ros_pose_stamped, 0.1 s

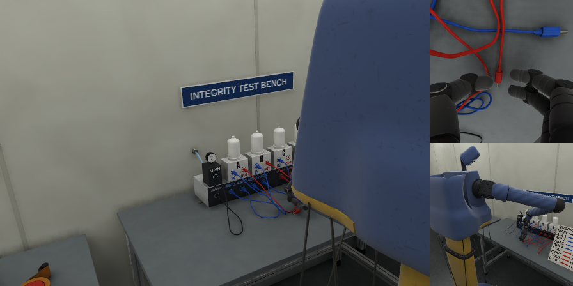R 550 -301 32, -2 14 -99, -100 -6 1, 24, tips 0 -24 158, 15 22 160, -15 23 160. Base. Camera -361 719 799, 79 -52 -32, -57 -82 -6
pose: {position: {x: 0.5501, y: -0.3011, z: 0.0319}, orientation: {x: -0.725, y: 0.685, z: 0.056, w: 0.046}}
gripper: {position: 0.0243}
thumb: {thumb_x: 0.0000, thumb_y: -0.0242, thumb_z: 0.1584}
index: {index_x: 0.0152, index_y: 0.0224, index_z: 0.1603}
middle: {middle_x: -0.0152, middle_y: 0.0227, middle_z: 0.1603}
base: {forward: 0.0000, left: 0.0000, turn_left: 0.000}

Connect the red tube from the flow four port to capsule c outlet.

pose: {position: {x: 0.5459, y: -0.3006, z: 0.0106}, orientation: {x: -0.725, y: 0.685, z: 0.054, w: 0.048}}
gripper: {position: 0.0242}
thumb: {thumb_x: 0.0000, thumb_y: -0.0244, thumb_z: 0.1584}
index: {index_x: 0.0152, index_y: 0.0225, index_z: 0.1602}
middle: {middle_x: -0.0152, middle_y: 0.0228, middle_z: 0.1602}
